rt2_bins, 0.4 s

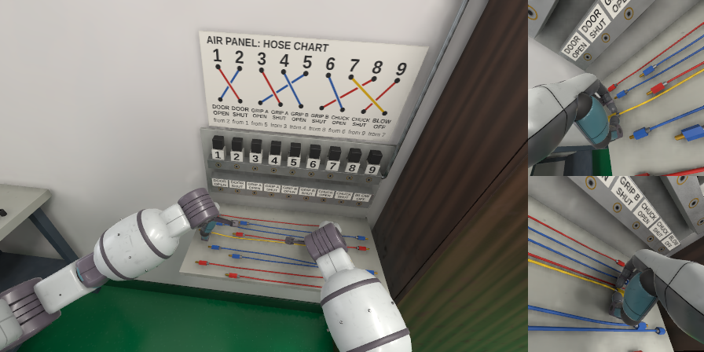R 820 -82 0, 13 -14 -98, 99 7 12, 2, tips 24 42 132, 27 75 134, 9 54 93. L 663 301 18, -14 13 -98, -87 -49 6, 0, tips 24 -44 133, 27 -72 135, 9 -56 81. Base. Camera 276 -102 708, 70 35 -63, 48 -88 4

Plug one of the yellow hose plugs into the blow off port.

0 128 128 128 128 128 128 255 128 132 128 128 124 128 128 128 128 128 128 128 128 128 128 255 128 128 128 128 128 128 128 128 128 128 128 128
